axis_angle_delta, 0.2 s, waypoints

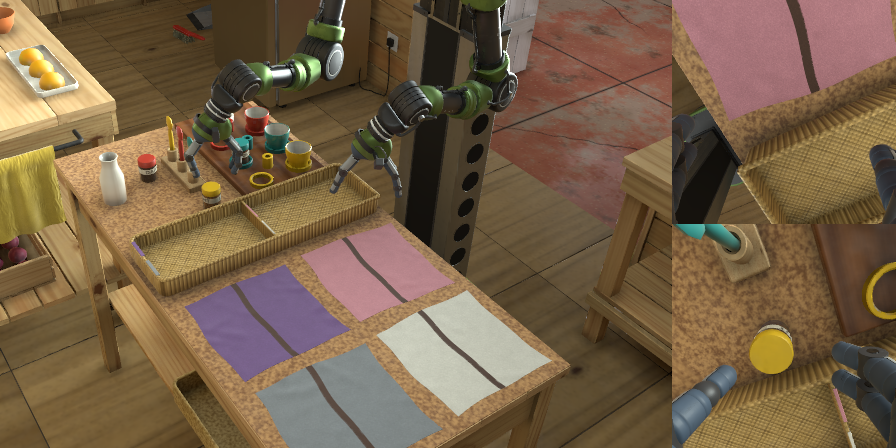R 584 -52 111, 0 0 -100, -96 27 0, 72, tips 0 -45 146, 12 44 147, -12 44 147. L 338 223 125, 5 -1 -100, 86 -51 5, 126, tips 0 75 145, 12 -74 147, -12 -74 147. Base. Camera 1288 1381 1183, -47 -63 -61, -82 58 3

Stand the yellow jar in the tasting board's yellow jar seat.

right position: 1.0 0.2 -2.0; rotation: -0.30 -0.33 0.90 0.7; gripper: 7.3; thumb: 0.0 0.0 0.0; index: 0.0 0.0 0.0; middle: 0.0 0.1 0.0
left position: 0.0 0.0 0.0
base: 0.0 0.0 0.0
